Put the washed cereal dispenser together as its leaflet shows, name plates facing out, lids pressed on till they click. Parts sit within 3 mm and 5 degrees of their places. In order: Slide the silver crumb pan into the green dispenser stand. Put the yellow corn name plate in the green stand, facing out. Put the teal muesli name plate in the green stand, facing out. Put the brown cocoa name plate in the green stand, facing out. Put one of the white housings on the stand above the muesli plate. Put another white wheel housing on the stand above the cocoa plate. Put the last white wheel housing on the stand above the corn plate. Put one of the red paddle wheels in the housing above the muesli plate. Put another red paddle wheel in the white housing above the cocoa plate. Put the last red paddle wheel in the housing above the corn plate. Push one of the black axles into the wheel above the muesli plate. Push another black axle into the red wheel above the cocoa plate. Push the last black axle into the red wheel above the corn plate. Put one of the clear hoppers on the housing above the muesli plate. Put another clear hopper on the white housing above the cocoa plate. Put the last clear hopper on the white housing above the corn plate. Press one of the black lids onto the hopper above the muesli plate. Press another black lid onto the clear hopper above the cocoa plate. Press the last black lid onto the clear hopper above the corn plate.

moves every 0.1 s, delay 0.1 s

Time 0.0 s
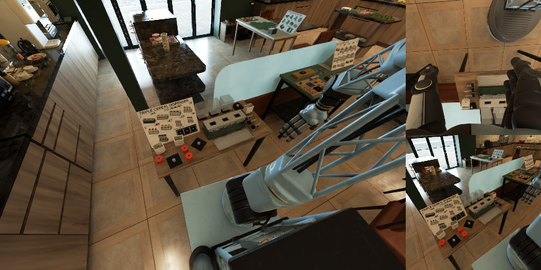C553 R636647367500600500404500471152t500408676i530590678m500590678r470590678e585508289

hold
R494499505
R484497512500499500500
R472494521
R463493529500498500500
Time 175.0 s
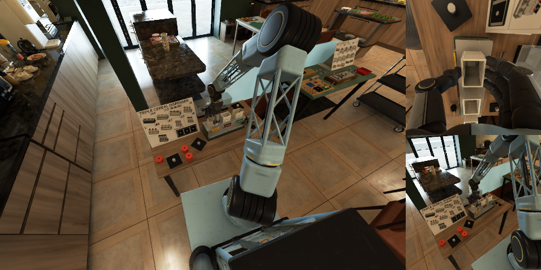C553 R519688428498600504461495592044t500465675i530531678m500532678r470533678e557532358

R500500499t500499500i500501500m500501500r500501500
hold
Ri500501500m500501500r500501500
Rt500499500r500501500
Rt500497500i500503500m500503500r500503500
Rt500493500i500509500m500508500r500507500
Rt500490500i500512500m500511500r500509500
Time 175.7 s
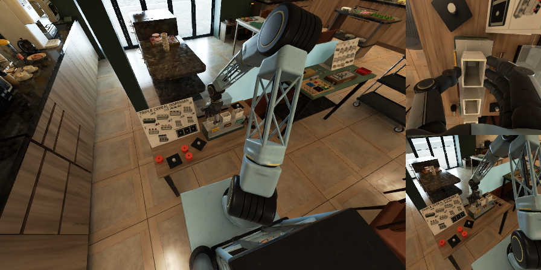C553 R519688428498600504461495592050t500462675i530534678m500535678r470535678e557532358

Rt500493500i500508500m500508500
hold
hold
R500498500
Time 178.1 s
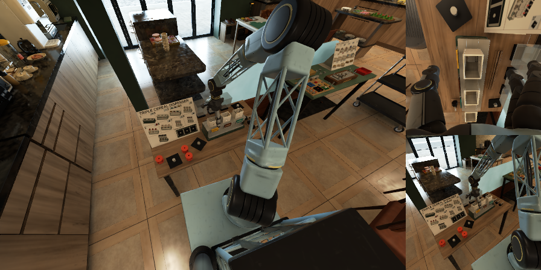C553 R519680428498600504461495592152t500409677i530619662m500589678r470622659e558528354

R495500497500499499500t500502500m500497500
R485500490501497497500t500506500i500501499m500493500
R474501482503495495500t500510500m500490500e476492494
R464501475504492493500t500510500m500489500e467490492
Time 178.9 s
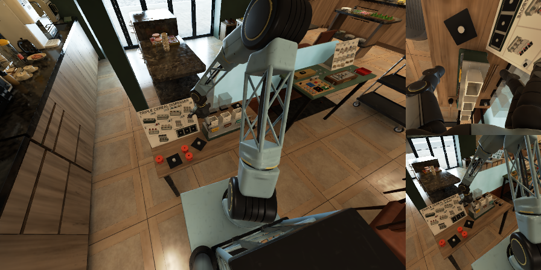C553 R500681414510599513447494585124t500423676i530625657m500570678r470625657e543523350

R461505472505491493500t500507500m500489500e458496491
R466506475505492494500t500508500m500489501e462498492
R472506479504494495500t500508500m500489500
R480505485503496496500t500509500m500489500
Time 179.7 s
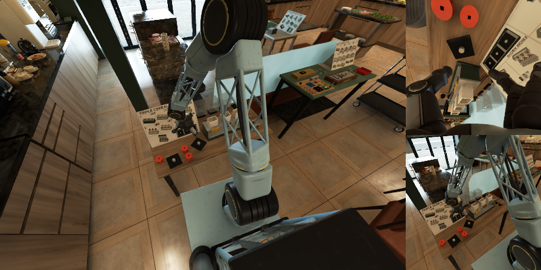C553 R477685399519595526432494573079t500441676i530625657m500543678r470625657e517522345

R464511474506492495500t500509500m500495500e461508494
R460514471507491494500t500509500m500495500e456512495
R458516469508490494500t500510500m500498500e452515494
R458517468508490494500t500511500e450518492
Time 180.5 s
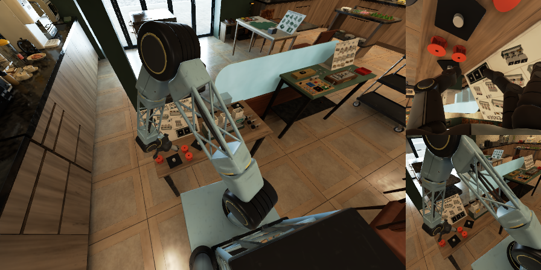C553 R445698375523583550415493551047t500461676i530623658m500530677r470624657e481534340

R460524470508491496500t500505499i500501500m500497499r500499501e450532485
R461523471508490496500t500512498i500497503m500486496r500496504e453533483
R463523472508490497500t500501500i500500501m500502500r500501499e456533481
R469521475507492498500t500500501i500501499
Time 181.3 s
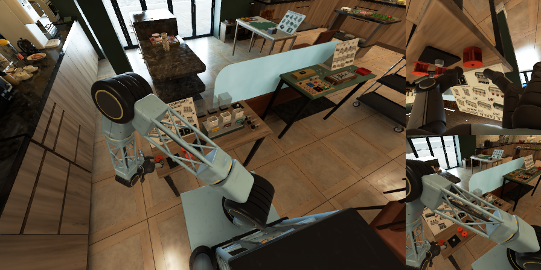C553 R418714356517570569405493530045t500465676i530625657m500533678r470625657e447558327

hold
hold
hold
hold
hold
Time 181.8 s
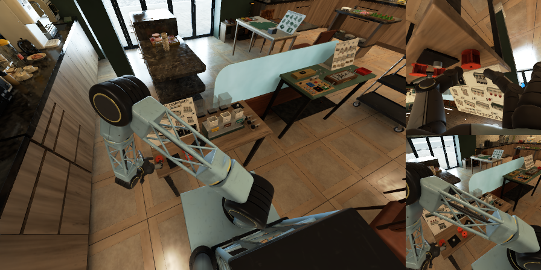C553 R417715355516569570405493529045t500465676i530625657m500533678r470625657e445559326

hold
R502508501
R503517502
R503522501
R501521500
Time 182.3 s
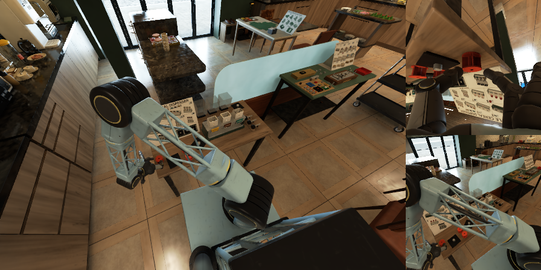C553 R418718356516569570405493529045t500465676i530625657m500533678r470625657e443562326

R500516499
R500511500
hold
hold
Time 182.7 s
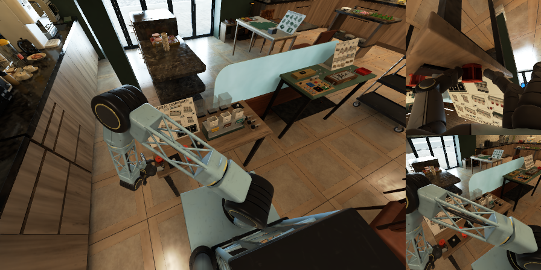C553 R418725356516569570405493529045t500465676i530625657m500533678r470625657e440568327

hold
Rt500501500m500499500
Rt500505500m500496500
hold
Rm500496500
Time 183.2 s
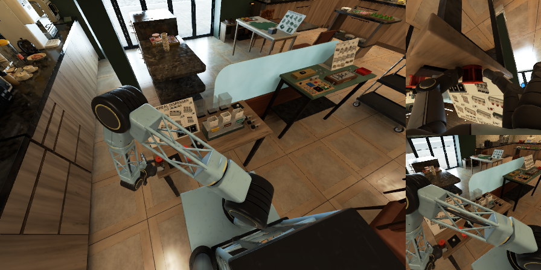C553 R418725356516569570405493529041t500467676i530625657m500531678r470625657e440568327

Rt500504500m500496500
Rt500504500m500496500
Rt500504500m500496500
Rt500504500m500496500
Rt500504500m500496500
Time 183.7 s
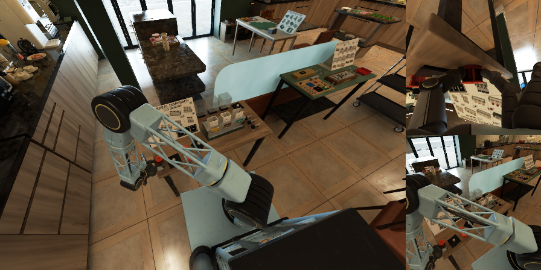C553 R418725356516569570405493529031t500472676i530625657m500526678r470625657e440568327

Rt500504500m500496500
Rt500504500m500496500
Rt500504500m500496500
Rt500504500m500496500
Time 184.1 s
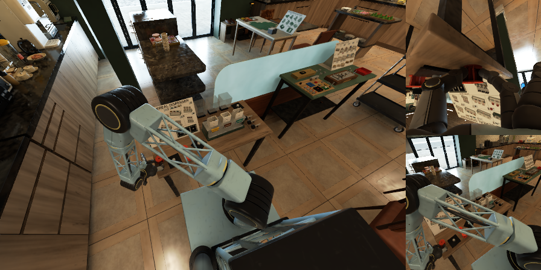C553 R418725356516569570405493529022t500476676i530625657m500521678r470625657e440568327

Rt500504500m500496500
Rt500504500m500496500
Rt500504500m500496500
Rt500504500m500496500
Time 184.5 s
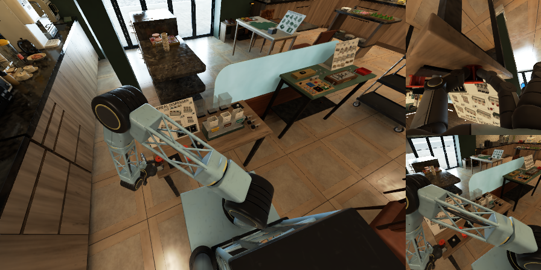C553 R418725356516569570405493529013t500481676i530625657m500517678r470625657e440568327

Rt500504500m500496500
Rt500501500m500496500
Rt500499500m500495500
Rm500495500
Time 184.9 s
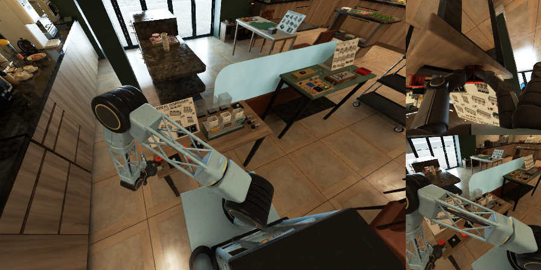C553 R418725356516569570405493529005t500485676i530625657m500513678r470625657e440568327

Rm500495500
Rt500508497i500497502m500489495r500498502
Rt500518493i500493506m500477487r500494505
Rt500524489i500493506m500469480r500493506
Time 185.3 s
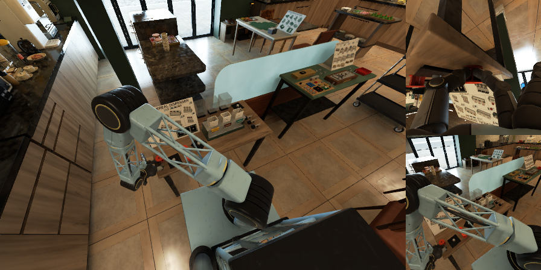C553 R418725356516569570405493529001t500483675i530624657m500507678r470625657e440568327

R500499500i500492506r500493506
R500492500i500492506r500492506e504495502
R501485500i500492506r500492506e507489501
R501485501i500492505r500492506e507488500
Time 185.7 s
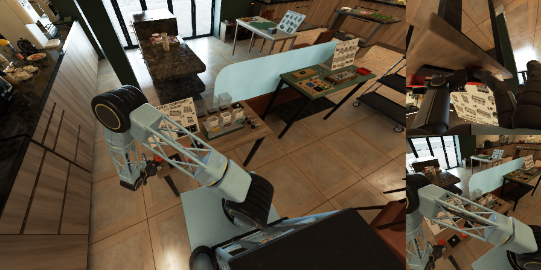C553 R418724356516569570405493529000t500486675i530615665m500506677r470616664e441567327

R500489500i500492505r500492505e505492499
R499494500i500492505r500494504
Ri500492505r500498501
R500500500501500499500i500492504r500497502
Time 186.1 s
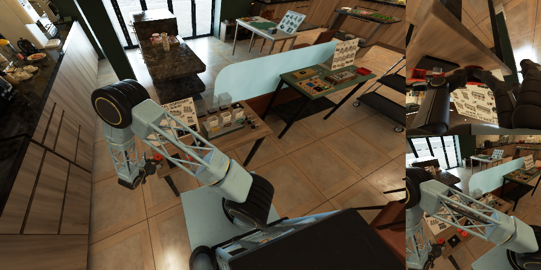C553 R418719356516569570405493529000t500486675i530605671m500506677r470606671e443563327

R500500500
hold
Rt500522489i500497501r500499500
hold
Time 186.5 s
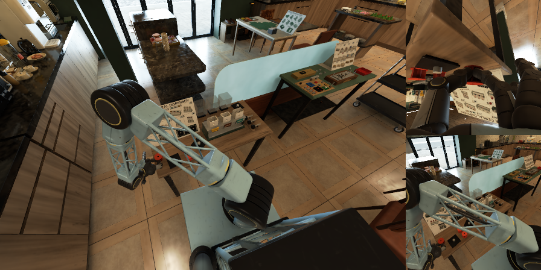C553 R418719356517569571405493529000t500486675i530597675m500506677r470604673e443563327

hold
R508495505497503502500r500497501
R517490511494506503500r500495502
R527483518492510504500
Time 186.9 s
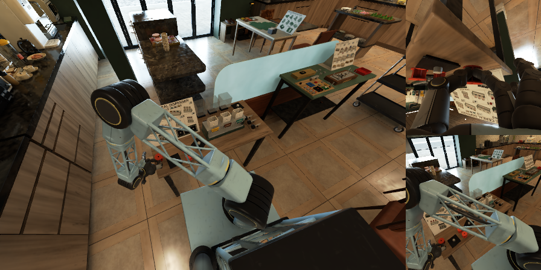C553 R419719356517570570405493530000t500487675i530595676m500507677r470602673e444562328

R533480521490513505500r500495502
R536478524490515507500
R538477525489515507500e552466526
R538477525489515508500e555467524
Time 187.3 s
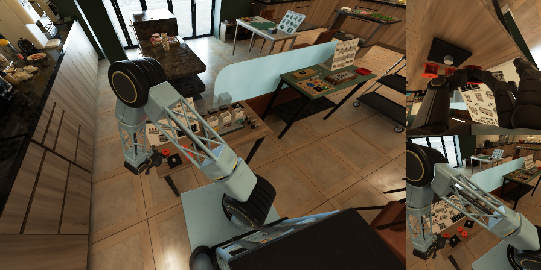C553 R432711364522579557412490547000t500487675i530595676m500507677r470596675e459550337

R537477525490515509500e556469520
R538478525491515509500
R538478524491515509500
R539478524492515509500
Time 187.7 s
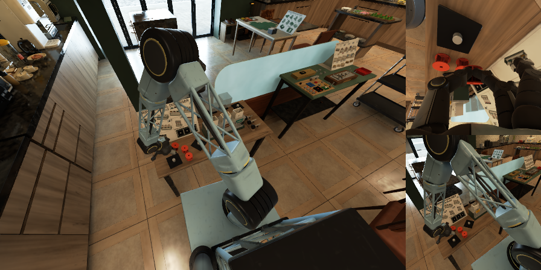C553 R447703374522589540426488566000t500487675i530595676m500507677r470596676e482537344

R538478524492515510500
R536480523493514510500
R533482521494514510500
R532483520495513509500
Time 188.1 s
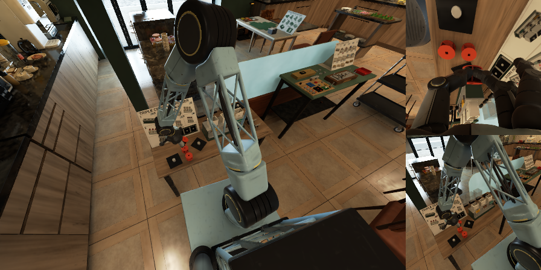C553 R463694383515595526443487581000t500487675i530595676m500507677r470596676e504526346

R532482520496513509500e540486493
R534482520496513510500e534485488
R535481520496513511500e533485485
R537480522497514512500e534486486
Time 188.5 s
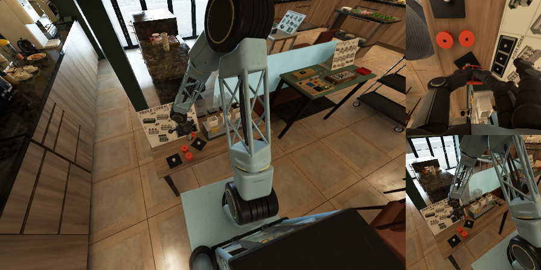C553 R476686391506598518462486591000t500487675i530595676m500507677r470595676e521520343

R538480523498515512500e536488487
R538480522498515512500e536490488
R537480521498514512500e536493488
R536481521499514512500e535494488
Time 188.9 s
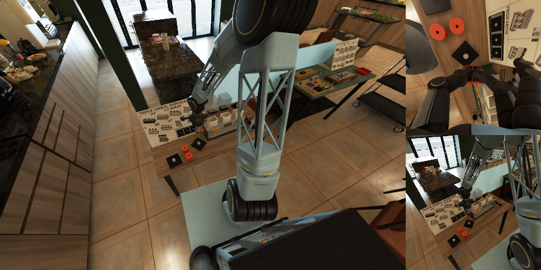C553 R492678400492599515485484598000t500487675i530595676m500507677r470595676e536515337

R537482521500514512500e534495489
R537483520501514512500e533497490
R533486518501513511500
R528490516501512509500
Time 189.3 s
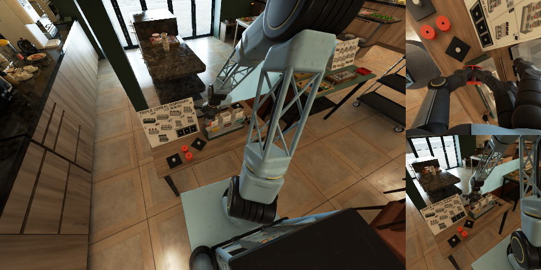C553 R507670409478596518508484598000t500487675i530595676m500507677r470595676e550512332

R522493513501509507500
R517495510501507506500
R514496508501506505500
R513497508502505505500m500470482r500499501
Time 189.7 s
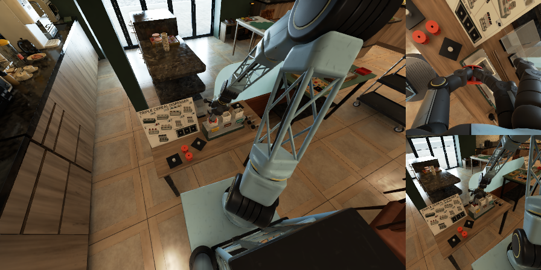C553 R516667415471593523523484596000t500487675i530595676m500507677r470595676e561513330

R517497509502507506500
R523496512502509507500
R527496515503511508500
R528498516504511509500
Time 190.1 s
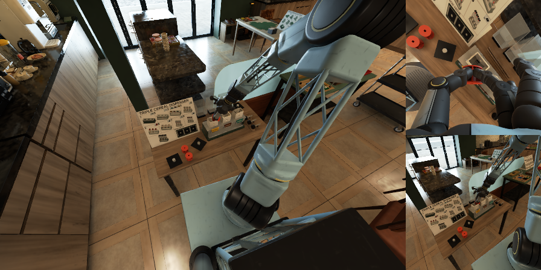C553 R524665419466590528535484592000t500487675i530595676m500507677r470595676e571515329

R525499513504510508500
R519499510503508506500
R513499507503506505500
R512500507503506504500
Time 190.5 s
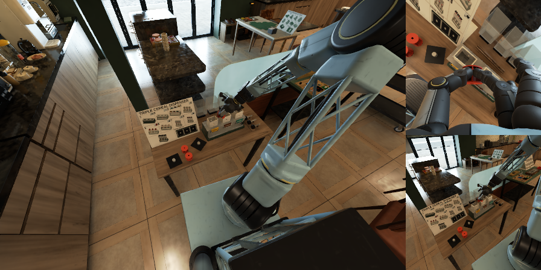C553 R533665425461584537549484586000t500487675i530595676m500507677r470595677e586519327

R519501510503507505500
R525501514505510508500
R532501518506513509500
R536501518507514510500
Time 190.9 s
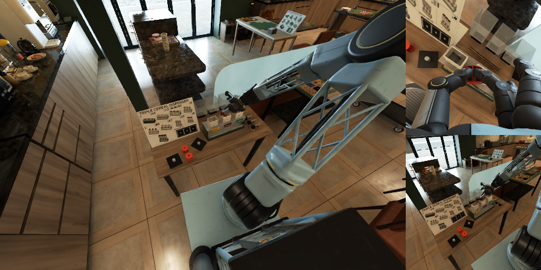C553 R541665429460579546559485579000t500487675i530595676m500507677r470595677e601526324

R533501519508514509500
R533502518509515509500
R533503518509515508500e557552482
R534506518509514508500e551555484
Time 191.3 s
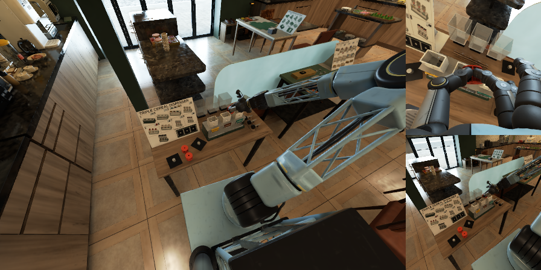C553 R555665438461569562576486563000t500487675i530595676m500507677r470595677e625542318

R532509518509514508500e546556487
R528511515509513507500e540555489
R521510512508510505500e531549491
R513508509505507503500e521538495
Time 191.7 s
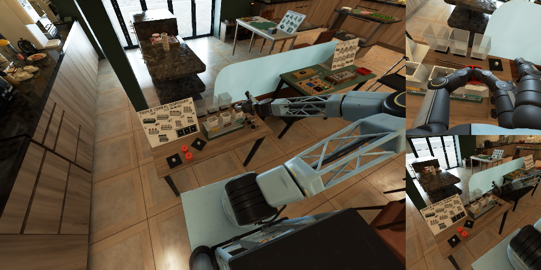C553 R569668445468557576588488545000t500487675i530595676m500507677r470595677e643563312

R508505505503504501500e513525497
R504502502502502501500e507513498
Re502505499
hold
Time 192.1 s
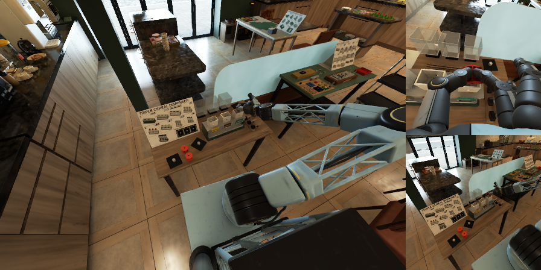C553 R573670448472552581591489539000t500487675i530595676m500507677r470595677e649574310

R499500500
hold
hold
hold
R498505502499501498500
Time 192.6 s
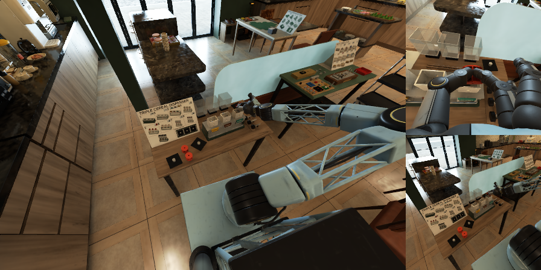C553 R573670448472552581592489539000t500487675i530595676m500507677r470595677e649574310

R497509503498501497500
R497510503
R500508500499501499500
R501504498498501499500
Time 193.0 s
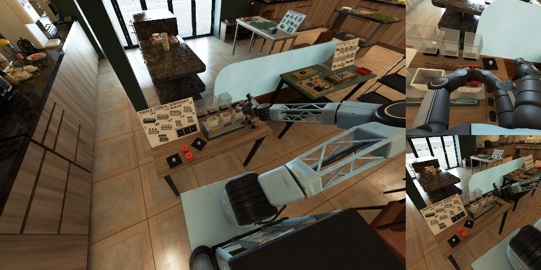C553 R573674449474554580592487538000t500487675i530595676m500507677r470595677e647573314

R500502498496500498500
R499502501492500496500t500522489m500471483e475465516
R498502504488500495500e461452525
R496503506488500495500e453449529
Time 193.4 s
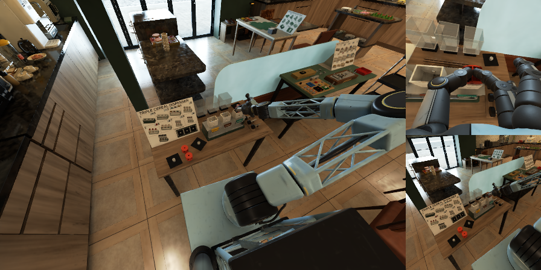C553 R573675449477561576591487539000t500487675i530595676m500507677r470595677e642566317

R496503506490500496500
R498504504494500497500
R499504502
R500503500
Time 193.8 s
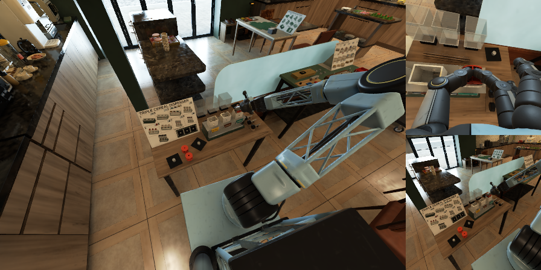C553 R572677451480570568591487540000t500487675i530595676m500507677r470595677e627551327

hold
hold
hold
hold
hold
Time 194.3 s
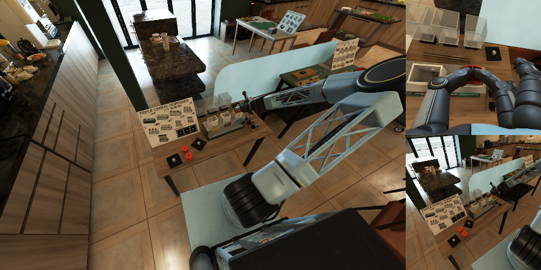C553 R572678451480570568591487540000t500487675i530595676m500507677r470595677e626551328

hold
R500506500501500500500
R501512500502500500500
R502515500503500499500
R501515499503500499500
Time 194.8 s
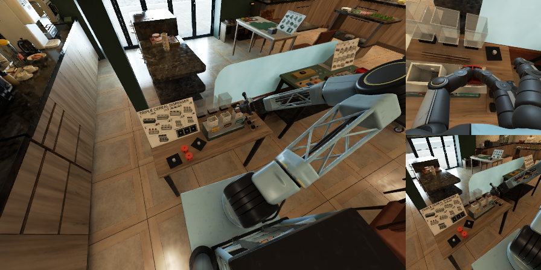C553 R572680451480569569591487540000t500487675i530595676m500507677r470595677e629554328

R499512499503500500500
R500508500
hold
Rt500517492m500477488
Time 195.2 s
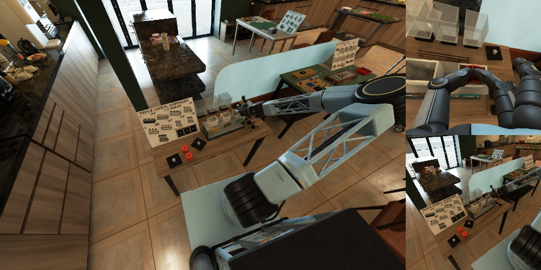C553 R572685451480567571591485540000t500487675i530595676m500507677r470595677e635563328

Rt500506498m500492497
Rt500499500m500499500
Rm500500499
Rt500499499m500500499
